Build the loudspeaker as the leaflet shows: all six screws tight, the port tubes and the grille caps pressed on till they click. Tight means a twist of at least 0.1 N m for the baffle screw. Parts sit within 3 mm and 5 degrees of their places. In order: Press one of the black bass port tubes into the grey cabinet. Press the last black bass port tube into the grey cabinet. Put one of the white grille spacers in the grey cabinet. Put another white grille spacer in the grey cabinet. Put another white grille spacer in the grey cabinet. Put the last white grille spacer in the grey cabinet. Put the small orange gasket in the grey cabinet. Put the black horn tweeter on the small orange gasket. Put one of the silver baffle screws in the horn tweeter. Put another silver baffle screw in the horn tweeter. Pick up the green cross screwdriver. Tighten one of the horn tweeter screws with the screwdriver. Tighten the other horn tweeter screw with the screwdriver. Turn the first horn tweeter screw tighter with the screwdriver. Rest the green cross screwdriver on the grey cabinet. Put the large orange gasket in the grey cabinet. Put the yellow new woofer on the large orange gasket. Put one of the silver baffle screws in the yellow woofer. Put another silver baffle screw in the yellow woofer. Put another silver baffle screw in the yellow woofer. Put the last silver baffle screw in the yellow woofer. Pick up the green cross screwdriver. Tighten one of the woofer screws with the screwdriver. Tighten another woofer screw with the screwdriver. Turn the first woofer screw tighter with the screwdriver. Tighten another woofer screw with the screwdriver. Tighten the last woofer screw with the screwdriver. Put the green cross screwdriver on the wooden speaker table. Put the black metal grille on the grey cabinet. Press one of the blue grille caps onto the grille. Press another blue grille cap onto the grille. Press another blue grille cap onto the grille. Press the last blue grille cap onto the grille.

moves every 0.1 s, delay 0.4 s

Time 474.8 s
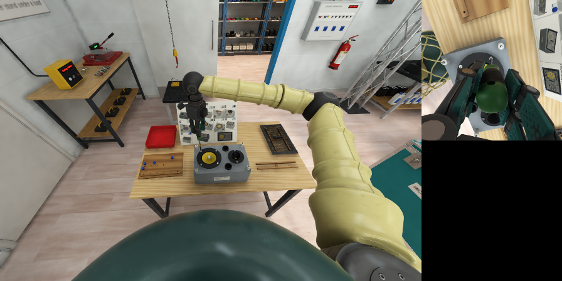C548 R486623380500600500539500592030e604579363 E495548

R501499497500448500500e501502499
R501501498500448500500e502502499
R501502499500448500500e502501499
R502500500499447500500e502501500
R502498500499447500500e502499499
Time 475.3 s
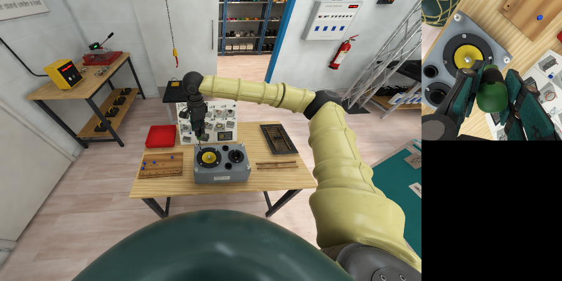C548 R486621379500600500454500589030e605577363 E495548

R502500499500449500500e503501499
R500499500500463501500
R500503499500484500500
R500500501500497500500
R500503500
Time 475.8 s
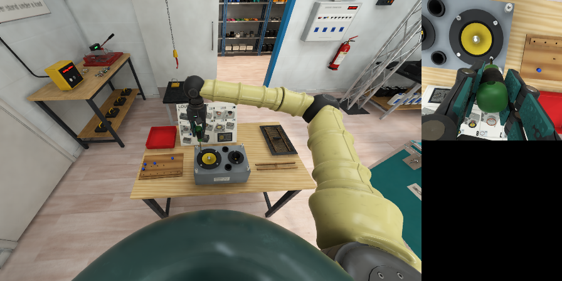C548 R487624378500600500401500511030e606581363 E495548

R499503500500515500500e499504500
R498502499501535500500e499504500
R498501500501548500500e498502501
R498501500500551500500e499501501
R498501501500552500500e499502501
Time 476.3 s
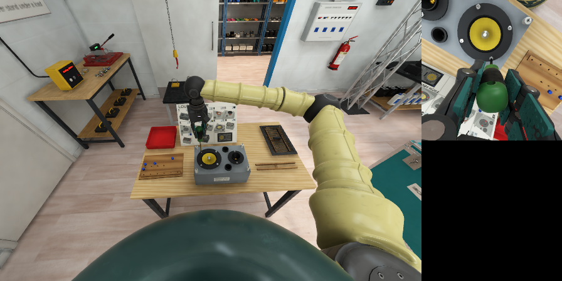C548 R487625378500600500405500469030e606580363 E495548

R498501501500552500500e499501500
R498501501501551500500e499501500
R499501501501551500500e500500500
R498501501501551500500e499501500
R499501501500551500500e499502500
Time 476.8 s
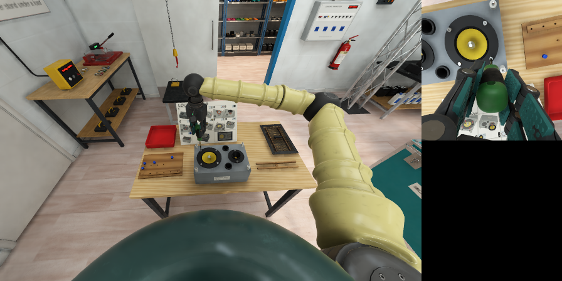C548 R487621378500600500412500548030e605577363 E495548

R499501502500552500500e500500500
R499502501501552500500e500502500
R500501501501551500500e501502500
R500501502500551500500e502501499
R501501502500551500500e502502499
